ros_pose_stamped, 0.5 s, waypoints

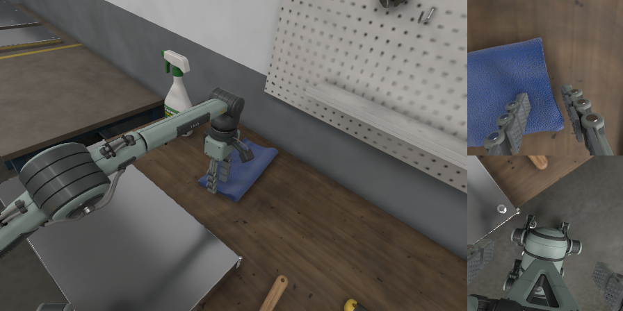R 404 56 243, 0 0 -100, 0 -100 0, 116. L 556 562 37, 0 0 -100, -55 -84 0, 43. Camera 519 38 577, 10 76 -64, 99 -4 11
right_pose: {position: {x: 0.4035, y: 0.0565, z: 0.2430}, orientation: {x: -1.000, y: 0.000, z: 0.000, w: 0.000}}
right_gripper: {position: 0.1160}
left_pose: {position: {x: 0.5556, y: 0.5624, z: 0.0365}, orientation: {x: 0.958, y: -0.287, z: 0.000, w: 0.001}}
left_gripper: {position: 0.0426}

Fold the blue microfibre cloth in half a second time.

right_pose: {position: {x: 0.4034, y: 0.0566, z: 0.2430}, orientation: {x: -1.000, y: 0.000, z: 0.000, w: 0.000}}
left_pose: {position: {x: 0.5584, y: 0.5671, z: 0.0249}, orientation: {x: 0.958, y: -0.287, z: 0.000, w: 0.001}}
left_gripper: {position: 0.0226}
